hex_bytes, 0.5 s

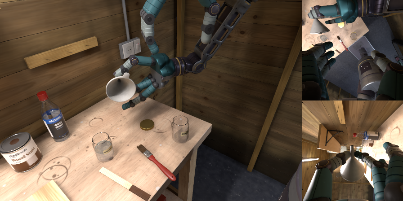R -150 351 690, -95 1 -30, -2 100 7, 12, tips 0 -23 231, 37 124 232, 0 17 234, -37 124 232. L 76 169 578, 0 100 0, 99 0 16, 144, tips 0 88 232, 37 -85 234, 0 -85 234, -37 -85 234. Camera 604, -4 56 82, 100 7 0

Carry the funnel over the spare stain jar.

7107C062885F842C9CFFF80080080080080080080080080080080080080180180080080080047C800800800800800800800800800800800800
